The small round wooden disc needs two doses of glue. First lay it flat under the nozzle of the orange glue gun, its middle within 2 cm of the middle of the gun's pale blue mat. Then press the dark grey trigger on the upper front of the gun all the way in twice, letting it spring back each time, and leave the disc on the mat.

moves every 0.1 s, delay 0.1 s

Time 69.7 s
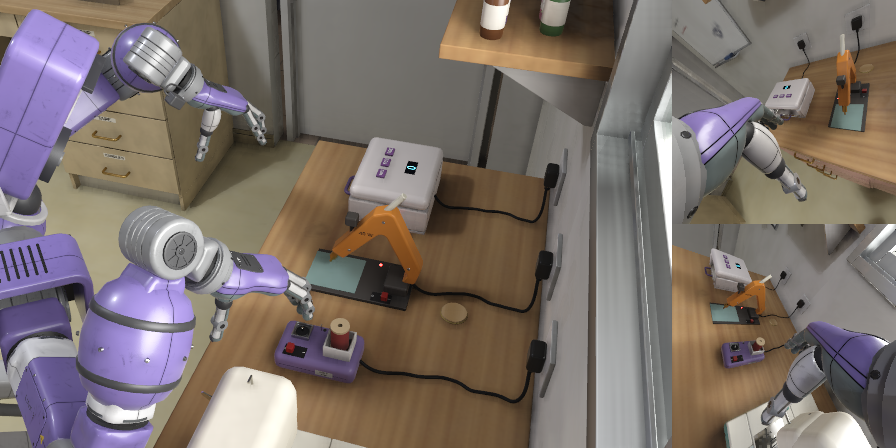C541 R470672398500600500587500549096t515488623i521606624m504606625r487607622e426681346 L447675501500600500413500451096t515512623i521394624m504394625r487393622e392662546

hold
Rm500498500
Ri498500500m500481499r500489501
Ri496500500m500456485r500458494
Ri495500500m502444462r502436467
Rm502458456r503448447
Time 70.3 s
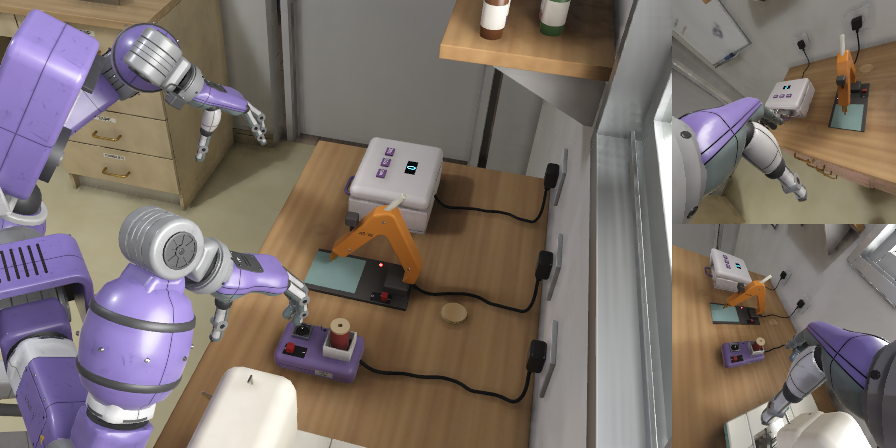C541 R470672398500600500587500549076t515488623i517605624m505553600r488551604e426681346 L448675501500600500413500451096t515512623i521394624m504394625r487393622e392662546

Ri498500500m502481468r502476456
Rr501496478
Rm500499494r500499493
Ri499499500m500500495r500500495
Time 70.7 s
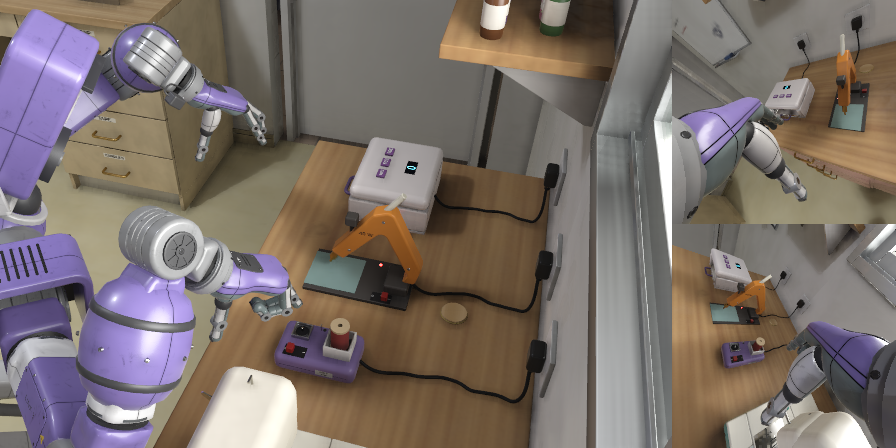C541 R470672398500600500587500549072t515488623i516605624m506543578r490539570e426681346 L448675501500600500413500451096t515512623i521394624m504394625r487393622e392662546

R506501505t500506501i499494501r500501496
R516503512499499499500t500511501i500489501
R526506520498499499500t500512501i500486498
R534509528498499498500t500511499i500487493
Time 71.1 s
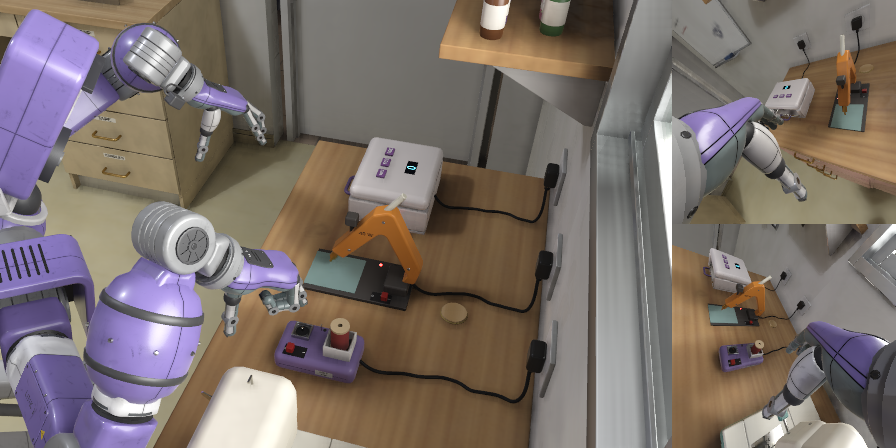C541 R476673403500600498587501550056t515498624i515593625m506543574r490540566e427677347 L447675501500600500413500451096t515512623i521394624m504394625r487393622e392662546

R539511533497498497500t500511493i500490491
R542511536497497496500t500510489i500495492
R544512538496497496500t500504494i500497494
R544512537495497495500t500503494
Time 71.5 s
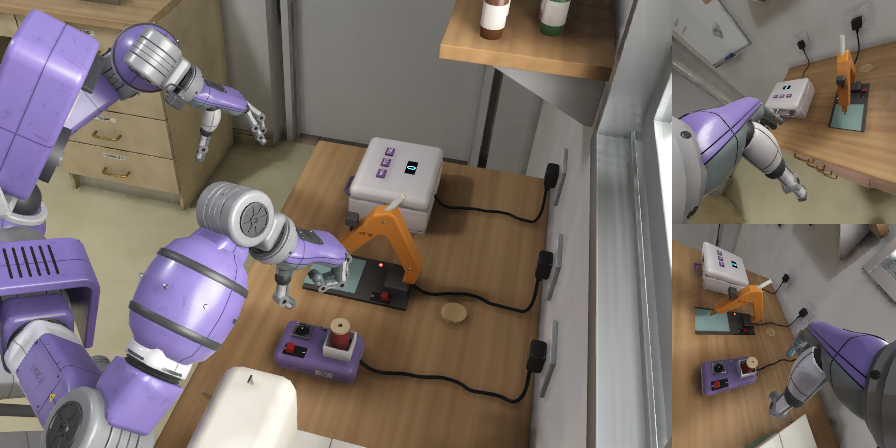C541 R492677417504600493585500553038t515510616i515583615m506543574r490540566e432664354 L447675501500600500413500451096t515512623i521394624m504394625r487393622e392662546

R544514535494496493500t500503499i500497499e520476529
R543515533494495492500t500507498i501494500m500500497r500500498e521482531
R542517532492494492500t500501498i500501500m501500500r500500501e521485532
R542519532490493490500i500502500m500500501r500500501e521487535
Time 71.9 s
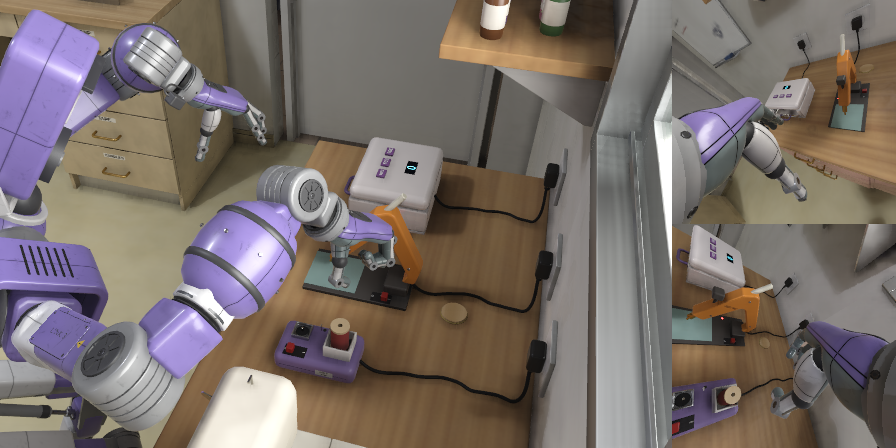C541 R511684431514598483581499559031t515515614i516578613m506543572r490540565e440654368 L447675501500600500413500451096t515512623i521394624m504394625r487393622e392662546

R541522531489492489500r500500501e520492536
R541525530489491489500e520497537
R540529528489491489500e520502537
R538534525489492489500e519506535
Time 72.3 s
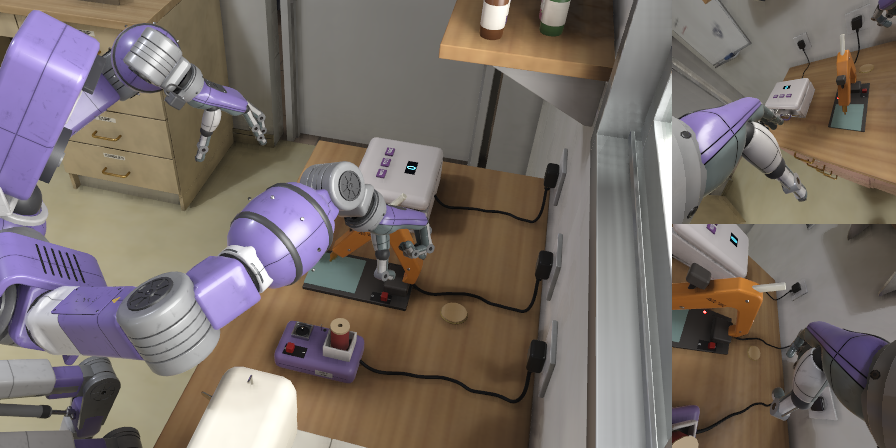C541 R530695445532589469572498569035t515512612i515582613m506543574r490540566e449652384 L448675501500600500413500451096t515512623i521394624m504394625r487393622e392662546

R535538521491494491500e519512533
R534540520493494492500
R532544517494495493500
R529547513495496494500
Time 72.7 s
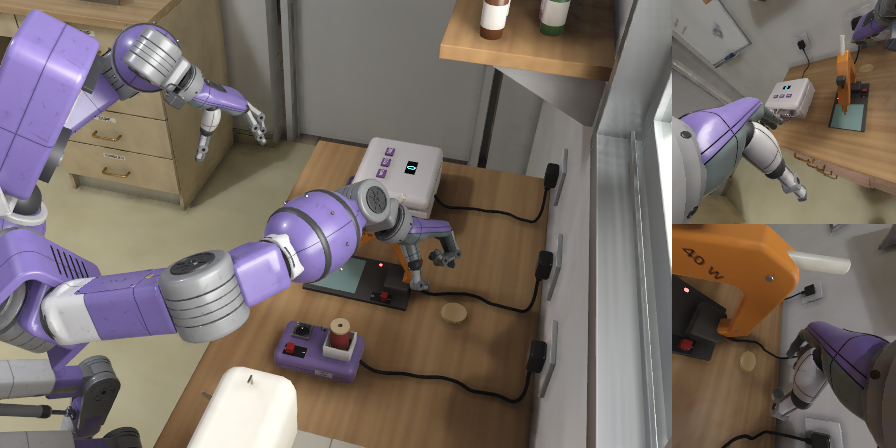C541 R543709452542583463567499574036t515512612i515582613m506543574r490540566e456658398 L448675501500600500413500451096t515512623i521394624m504394625r487393622e392662546

R524544509496497496500
R519537506497498497500
R514527504
R509517502499499498500
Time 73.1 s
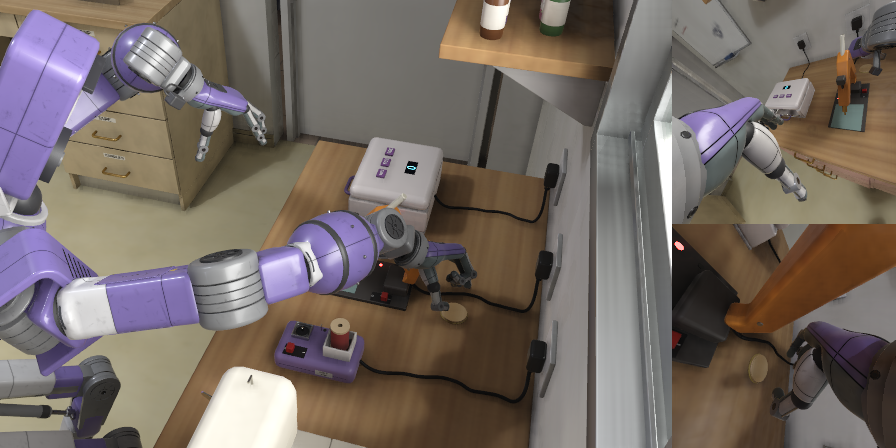C541 R551725455546579461565500576036t515512612i515582613m506543574r490540566e460667407 L448675501500600500413500451096t515512623i521394624m504394625r487393622e392662546

R504509500
hold
hold
R500501500
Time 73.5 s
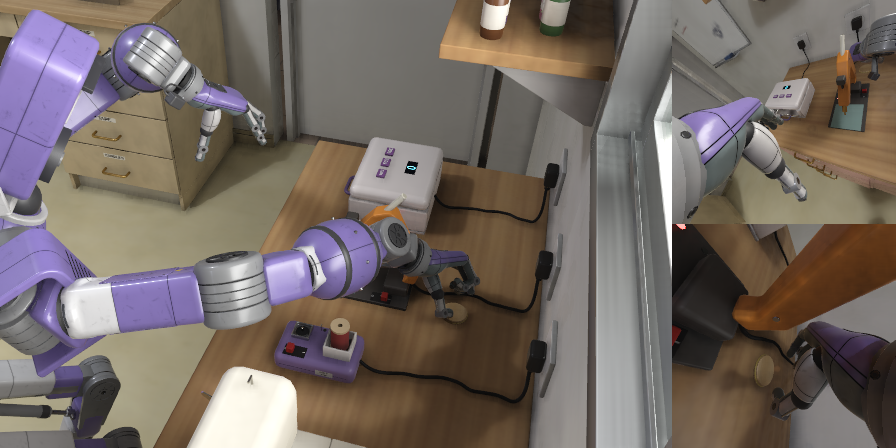C541 R552727455548579461564500577036t515512612i515582613m506543574r490540566e460668408 L447675501500600500413500451096t515512623i521394624m504394625r487393622e392662546

R500505500502500502500e501506497
R500510500503501503500
R500515499503502504500
R500516501503501503500
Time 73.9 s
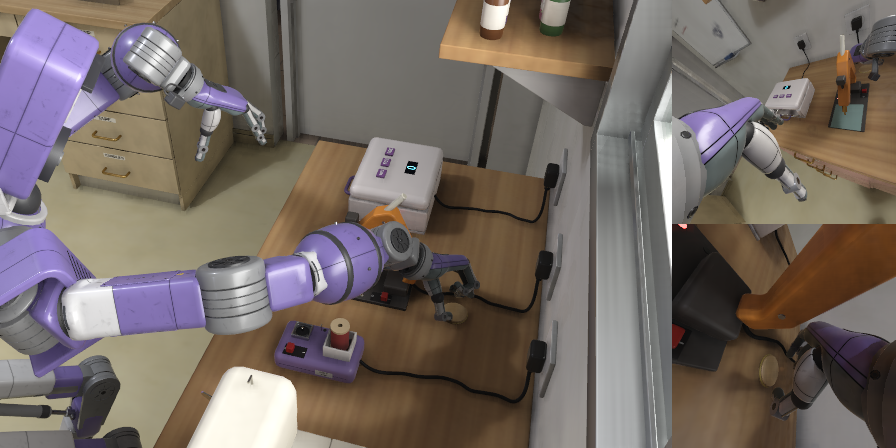C541 R552732455543582463565500576036t515512612i515582613m506543574r490540566e461671408 L448675501500600500413500451096t515512623i521394624m504394625r487393622e392662546

R500513500
R500509500
hold
hold
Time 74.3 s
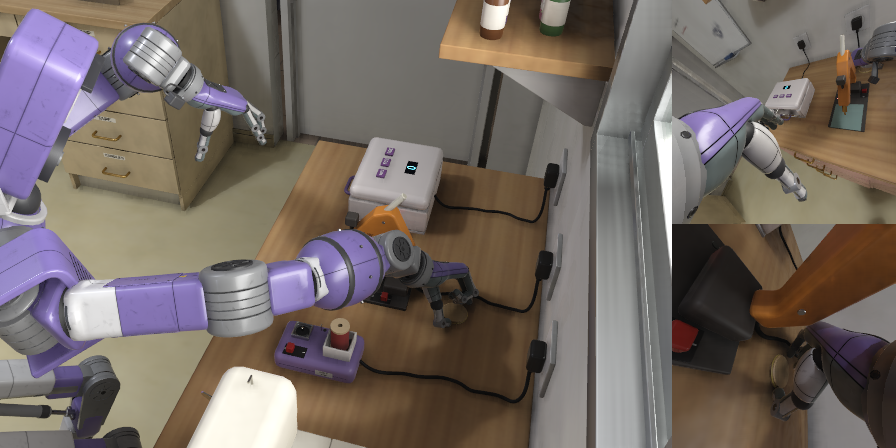C541 R552734455543583464565499576036t514512611i515582613m506543574r490540566e461672408 L447675501500600500413500451096t515512623i521394624m504394625r487393622e392662546

Rt501499501
R500504499t502499501
Rt502503496i500498496
R501505499t503505495i501496494
R501505499i501495495
R501503499t502505498i501495498
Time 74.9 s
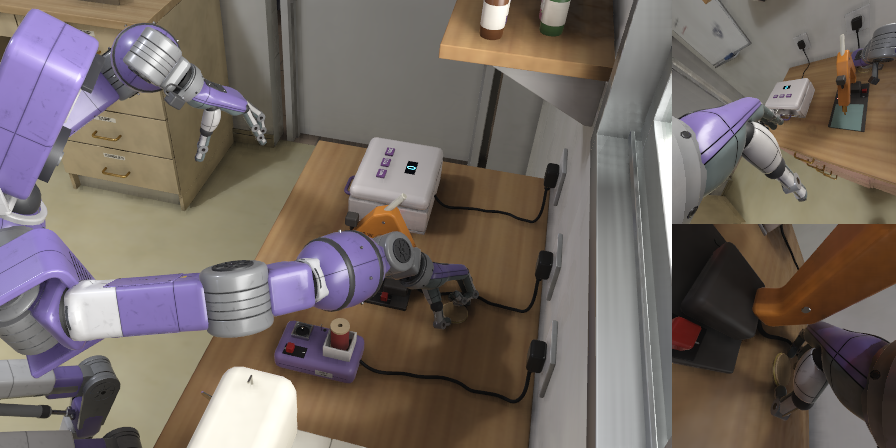C541 R552735455543583464565499576029t515516607i516578608m506543574r490540566e461673408 L447675501500600500413500451096t515512623i521394624m504394625r487393622e392662546

R501503499t502505500i501495500
R502504499t501502500i500499500
R502505499t501503499i500498499m500500499r500500499
Rt501504499i500497499m500500497r500500497
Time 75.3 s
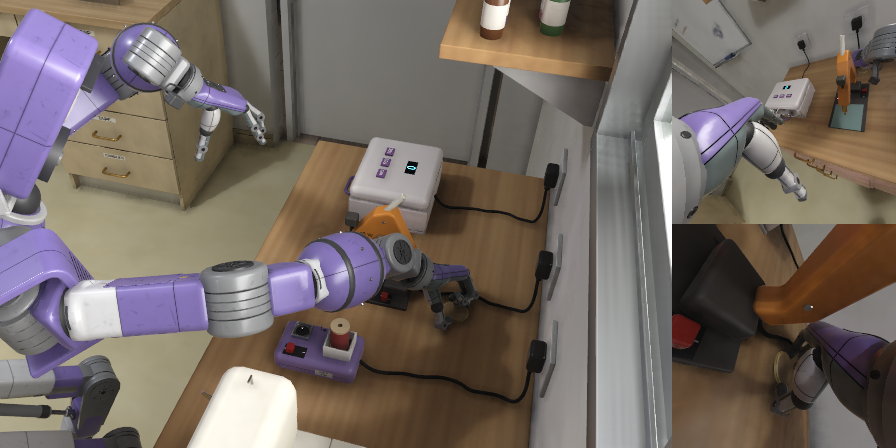C541 R552736455543583464565499576026t515518606i516576607m506544574r490540566e461673408 L447675501500600500413500451096t515512623i521394624m504394625r487393622e392662546

hold
Ri500496500m500500497r500500497
Rm500500497r500500497
hold
Rm500500497r500500497
hold
Rm500500497r500501498
hold
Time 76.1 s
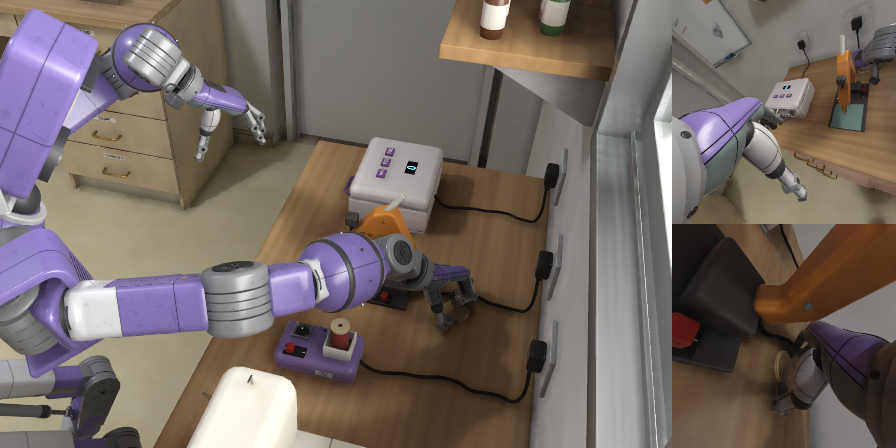C541 R552736455543583464565499576026t515519606i516576607m506544566r490541559e461673408 L447675501500600500413500451096t515512623i521394624m504394625r487393622e392662546

R500501499m500500497r500501498
R500497499
R500493499
R499489499
R497488500
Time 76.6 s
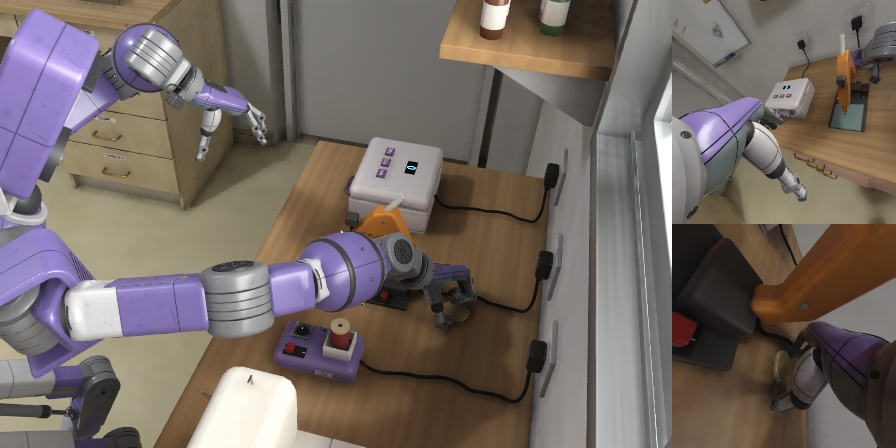C541 R552734455543583464565499576026t516519606i516576608m506544564r490542557e461672408 L448675501500600500413500451096t515512623i521394624m504394625r487393622e392662546

R497489501
R498492501
hold
hold
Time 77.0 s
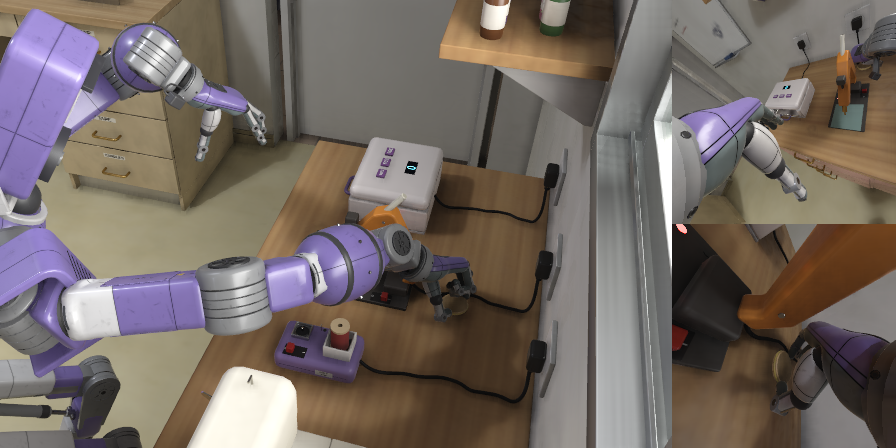C541 R551730455543583464565499576026t516519606i516576608m506544564r490542557e460669407 L447675501500600500413500451096t515512623i521394624m504394625r487393622e392662546

hold
R495496497500502500500
R490491493499505500500
R486485488499507499500e495487485
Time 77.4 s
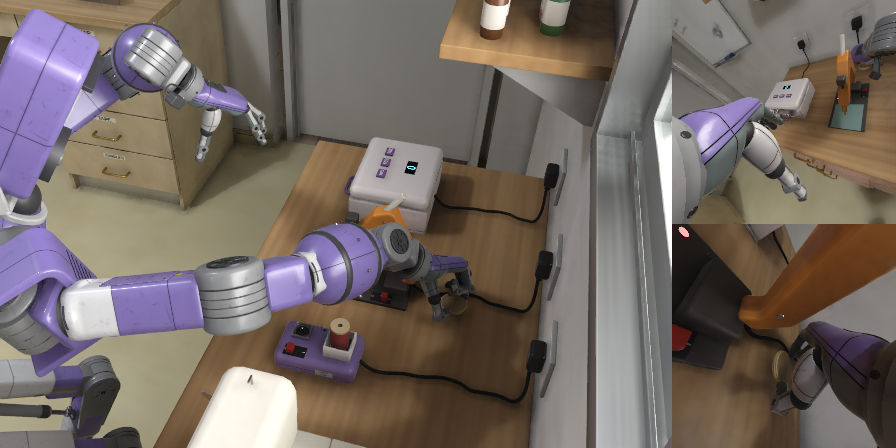C541 R549728453542582462568499573026t516519606i516576608m506544564r490542557e460667405 L448675501500600500413500451096t515512623i521394624m504394625r487393622e392662546

R482482486499508499500e494486482
R477479482498510499500e491483479
R472477480498512499500
R467479481498511499500
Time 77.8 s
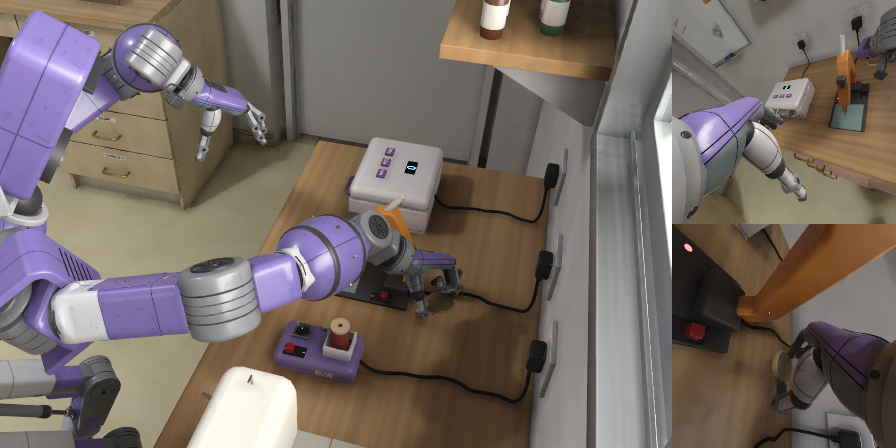C541 R540720446538581455577499563026t516519606i516576608m506544564r490542557e456660396 L447675501500600500413500451096t515512623i521394624m504394625r487393622e392662546

R463481485497509499500
R457488493t500503500i500497499m500501500r500501500
R454496501498499500500e491493481
R454504509499494500500t501502501i501496501m500500510r500498509
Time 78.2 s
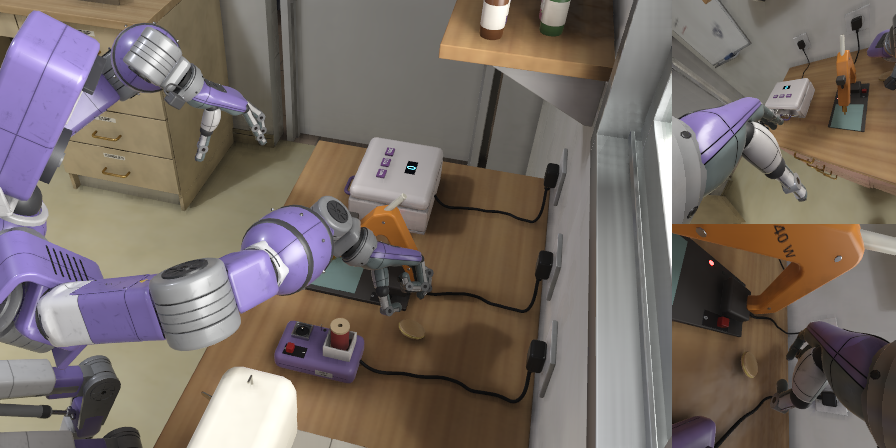C541 R523714442537579451581499559020t516523606i517571606m506544564r490542557e451654387 L447675501500600500413500451096t515512623i521394624m504394625r487393622e392662546

R457509514499491501500t501503500i500496501r500498509
R457512518499489501500t501503500i500496501
R457512519500489501500t500503500i500495500
R456513519500489501500t500503500i500495500e500502498
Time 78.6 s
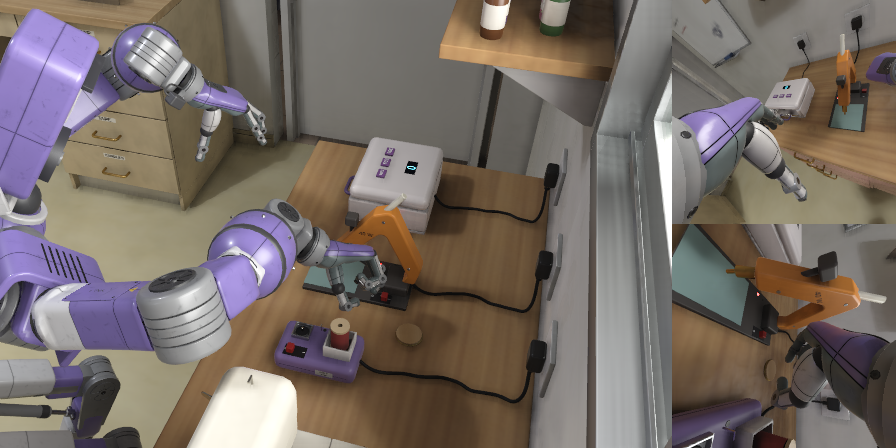C541 R505718449544579456572499570014t517526606i517566608m506544574r490540566e450654384 L448675501500600500413500451096t515512623i521394624m504394625r487393622e392662546

R457513519500489501500i501495500
R457513521500488501500t501503500i501495500
R459512523500488501500t501503500i501495500
R464513526500489500500t500503500i500495500
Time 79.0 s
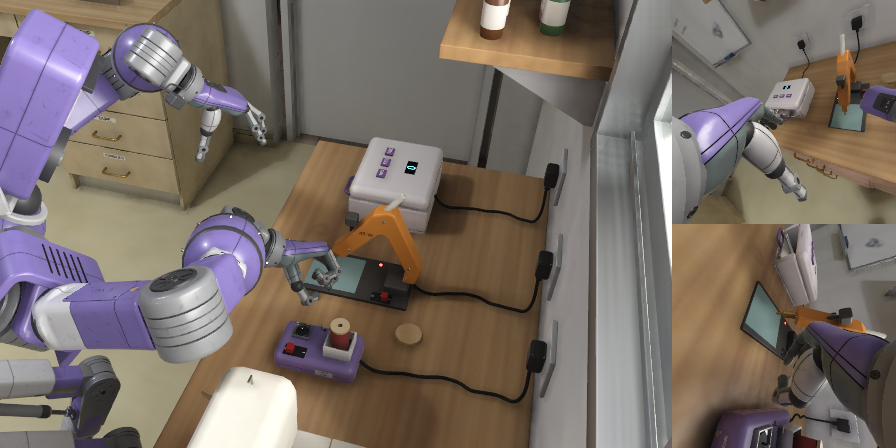C541 R487723457550579464559500581008t518529606i518560608m506544574r490540566e451654386 L447675501500600500413500451096t515512623i521394624m504394625r487393622e392662546

R472514529500491500500t500503500i500495500e509501526
R486512534500493501500t500504500i500495500e512506531
R501510536500496501500t500504500i501495500e514514530
R513507535t500504500i501495500e514521527
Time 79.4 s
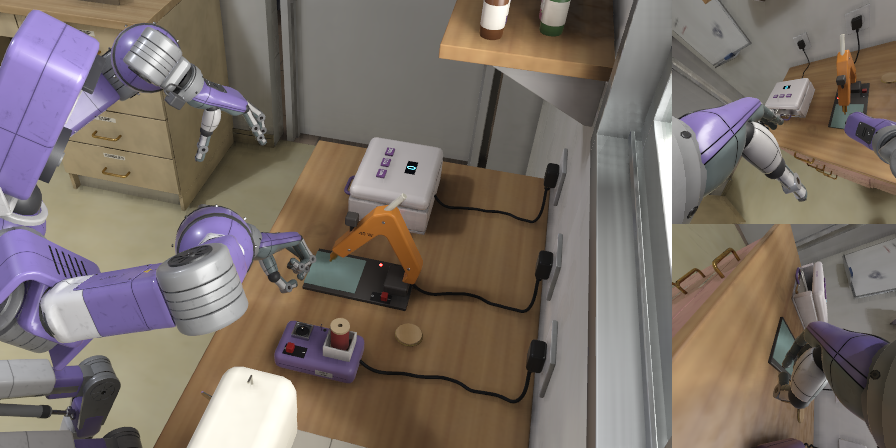C541 R481728471553579469551500586001t518534606i519555608m506544574r490540566e455656399 L447675501500600500413500451096t515512623i521394624m504394625r487393622e392662546

R518507530500500500500t500504500e512525522
R519506525500501500500e510524517
R516507519t500503500e508522513
R511507511t500503500e506519507
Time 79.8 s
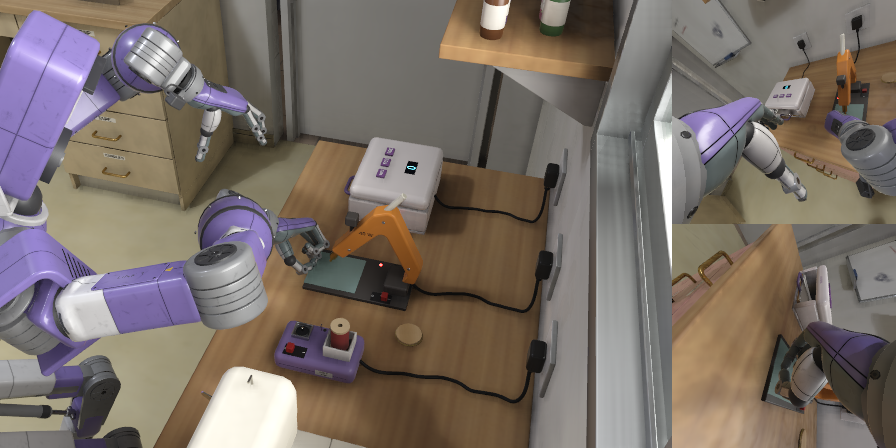C541 R487731482552579468552501586000t518537607i519552608m506544574r490540566e459665407 L448675501500600500413500451096t515512623i521394624m504394625r487393622e392662546

R507508504501500499500t500504500e504515501
R504506501t500505500
Rt500501499i500497499
Rt501503497i501496498m500500497r500500497
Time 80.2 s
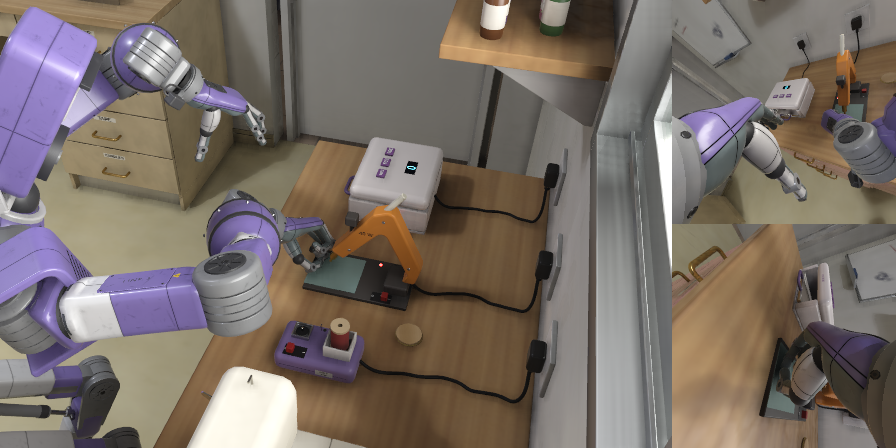C541 R489733483553579468552499586000t517540607i520551607m506544574r490540566e460669407 L447675501500600500413500451096t515512623i521394624m504394625r487393622e392662546

hold
R499502499t501503498
R491500502500501501500t500496502i499504502
R484497502499502501500t498484507i498518506m500500502r500500502
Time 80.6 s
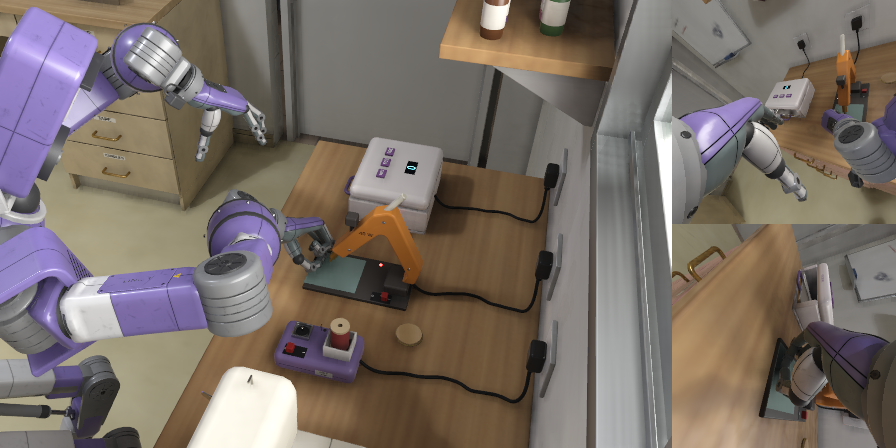C541 R488733484553579468552499585000t518539606i520551607m506544571r490540563e460669408 L447675501500600500413500451096t515512623i521394624m504394625r487393622e392662546

R482494494499506500500t497477506i497528506m500500503r500500503
R484492482500512500500t497479504i496529504
R487494472500516500500t498486501i496517501e499497493
R491495467500518500500t500493500i498506500e499499490
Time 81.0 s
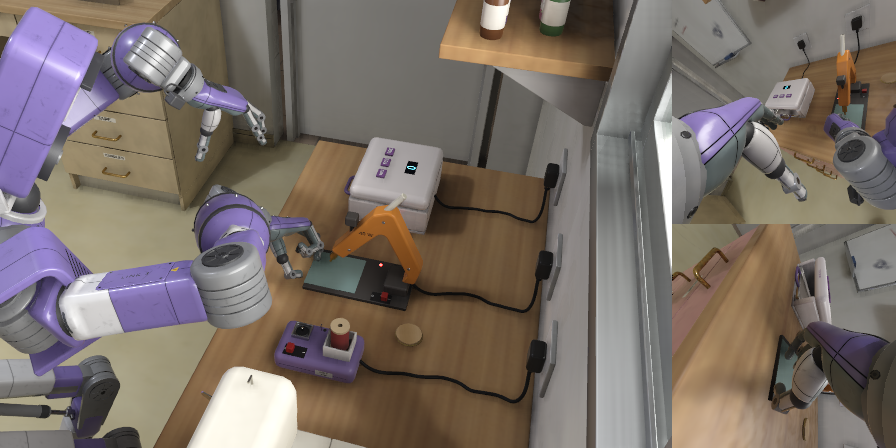C541 R481730477547579461564499577032t514515612i516582613m506544574r490540566e460666408 L447675501500600500413500451096t515512623i521394624m504394625r487393622e392662546

R496495464499519500500e498498489
R502492466499519500500e498496488
R510491468499519500500t500499500e498497487
R518488471500519500500e497496487
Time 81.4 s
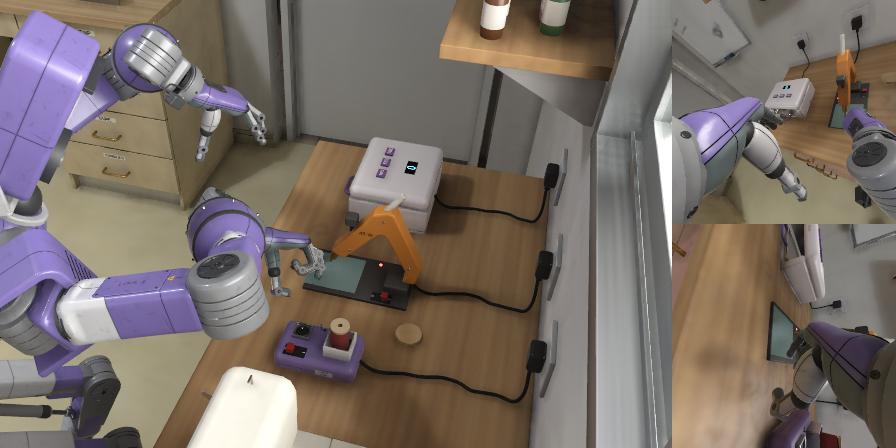C541 R482727463536579450582500558036t515512612i515582613m506544574r490540566e459665402 L447674501500600500413500451096t515512623i521394624m504394625r487393622e392662546

R529486471500519500500e497498487
R537482473500519500500e497496488
R543480473499519500500e497495492
R545482473499518500500e498498495
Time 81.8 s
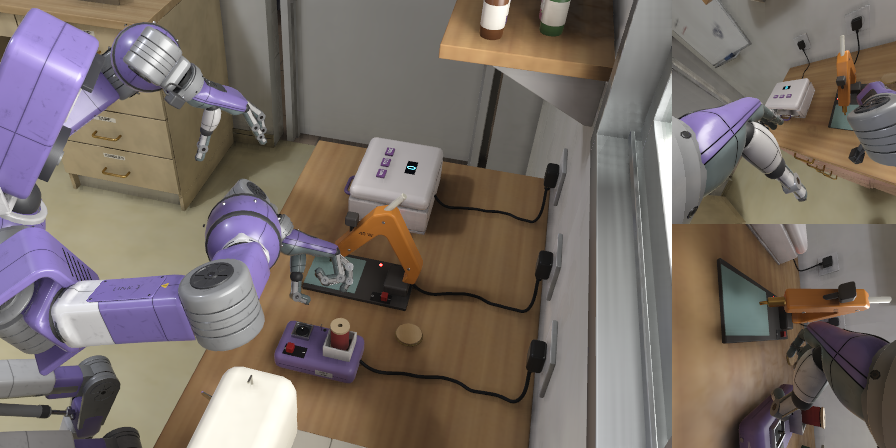C541 R495720451520579442594500533036t515511612i515582613m506544574r490540566e458664398 L447675501500600500413500451096t515512623i521394624m504394625r487393622e392662546

R549488475500514500500e500502497
R551496477500509500500e501504499
R547509483500502499500e503508502
R542518489500495499500e504513500
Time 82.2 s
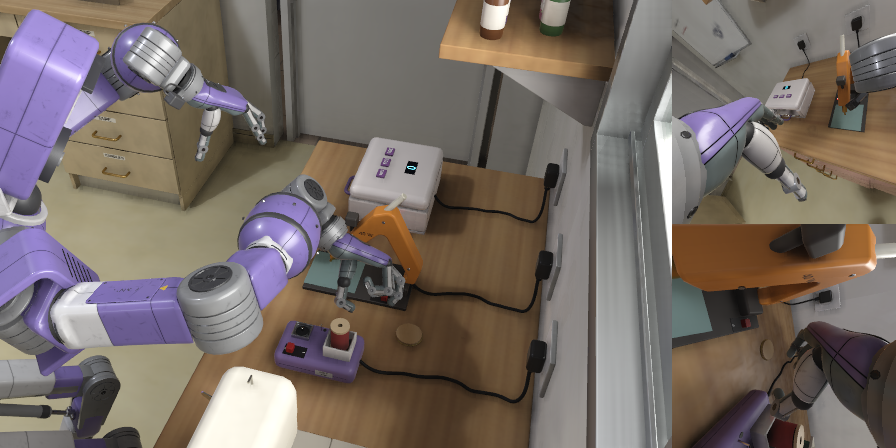C541 R515719442511579440598501519036t515511612i515582613m506544574r490540566e458666397 L447675501500600500413500451096t515512623i521394624m504394625r487393622e392662546

R535521494500491499500
R526521496500490499500
R516517499500492499500
R509511500500495499500
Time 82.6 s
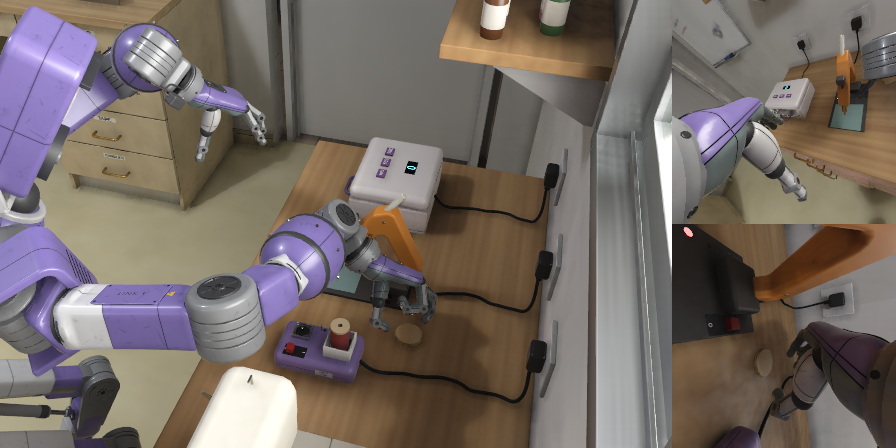C541 R527727440518579441595501530036t515511612i515582613m506544574r490540566e459670397 L448675501500600500413500451096t515512623i521394624m504394625r487393622e392662546

R504505501500497499500
hold
hold
R500501500
R500502500
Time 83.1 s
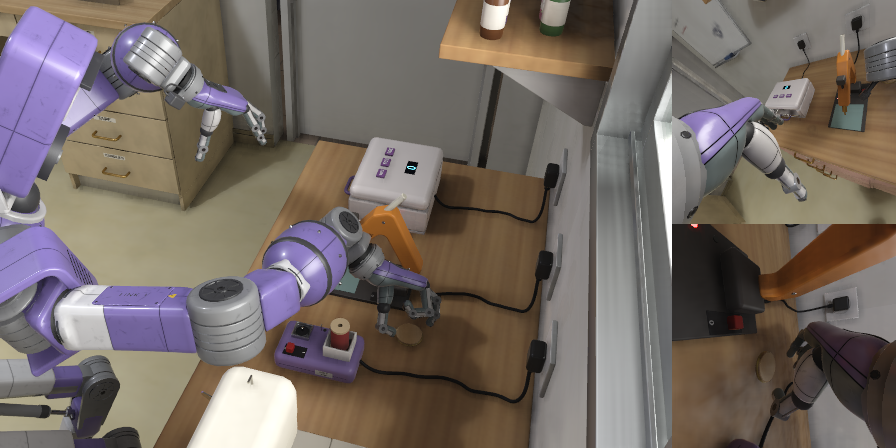C541 R528728440520579442595500532036t515511612i515582613m506544574r490540566e459671397 L448675501500600500413500451096t515512623i521394624m504394625r487393622e392662546

R500509503
R500516506
R500519505
R500516503
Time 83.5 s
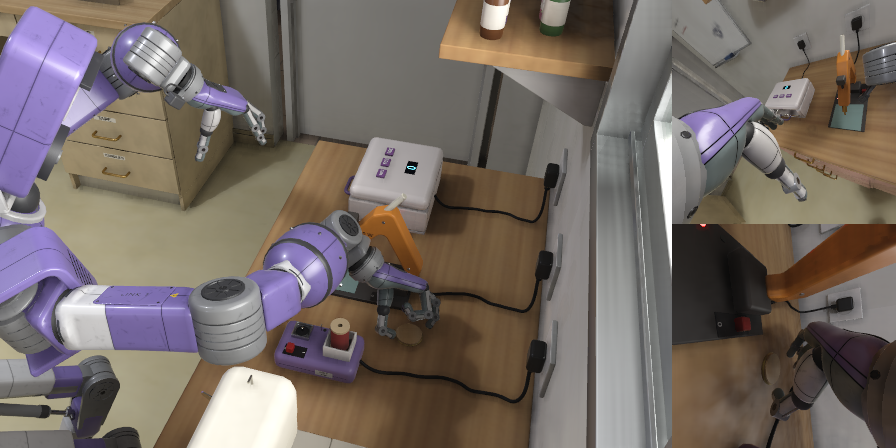C541 R528732441520579442595500532036t515511612i515582613m506544574r490540566e460673399 L447675501500600500413500451096t515512623i521394624m504394625r487393622e392662546

R500508501
R499504500
Rt502500500
Rt503500500
Rt503503496i501497496
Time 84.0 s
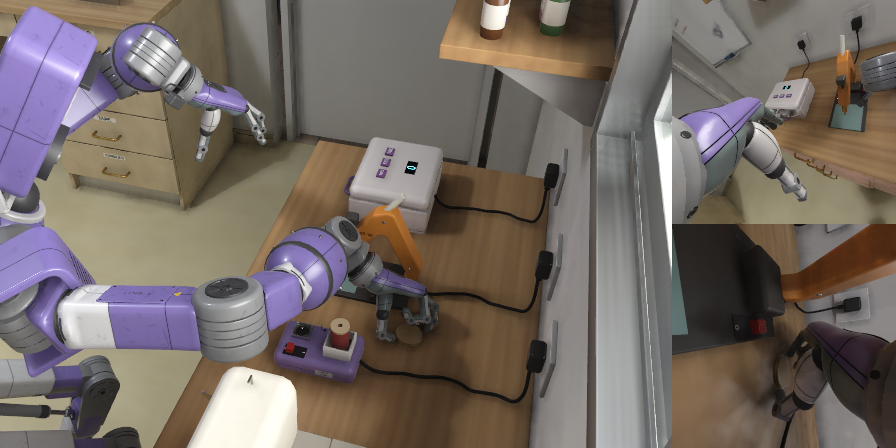C541 R528734442520579442595499532036t513512612i515582613m506544574r490540566e460673399 L447675501500600500413500451096t515512623i521394624m504394625r487393622e392662546

R500505499t503505495i501495495
R501505499i501495495
R501504498t502505498i501495498
R500505498t502505499i501496499
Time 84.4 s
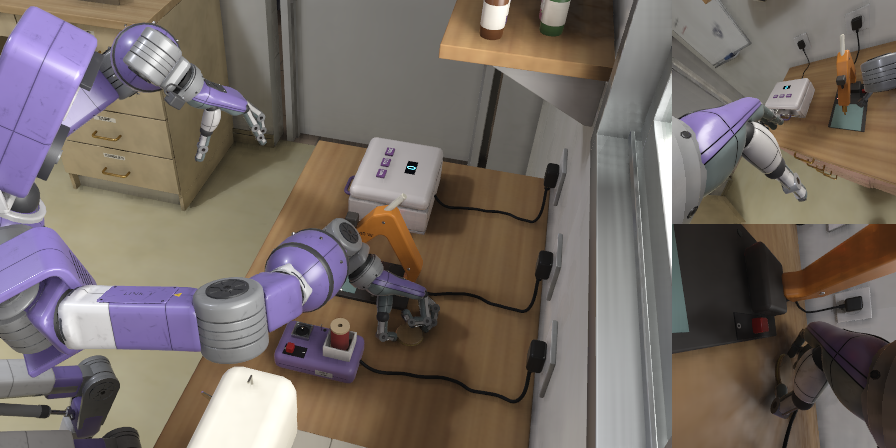C541 R528735441520579442595499532028t515517606i516577607m506544574r490540566e460673399 L447675501500600500413500451096t515512623i521394624m504394625r487393622e392662546

R499505498t502505500i501495500
R499506498t501501500i500498500
Rt502503499i501496499m500500497r500500497
hold
Rt502503500m500500497r500500497
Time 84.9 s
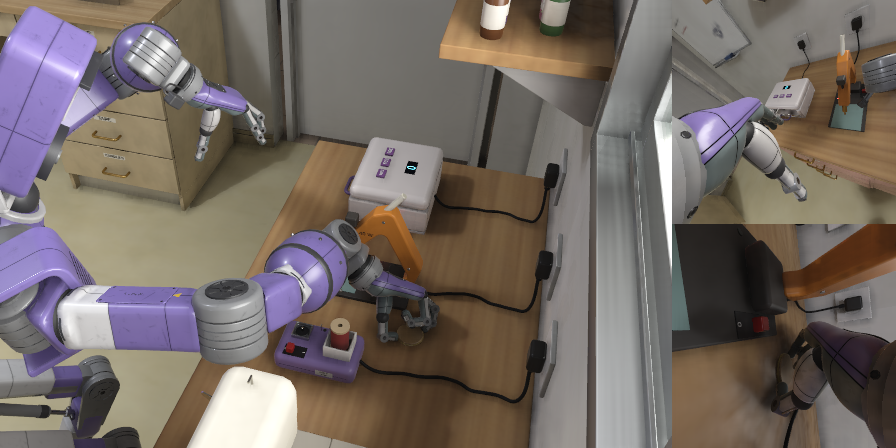C541 R528735441521579442595499532026t515519606i516577607m506544573r490540565e460674399 L447675501500600500413500451096t515512623i521394624m504394625r487393622e392662546

Rm500500497r500500497
hold
Rm500500497r500500497
hold
Rm500500497r500501497
hold
